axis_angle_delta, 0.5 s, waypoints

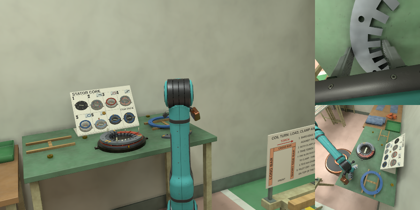R 450 -286 13, 0 0 -100, 98 -19 0, 57. Base. Camera -961 764 641, 82 -52 -24, -55 -84 -5

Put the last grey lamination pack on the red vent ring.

position: 0.1 0.0 3.0; rotation: 0.57 0.81 -0.10 0.1; gripper: 4.1
base: 0.0 0.0 0.0
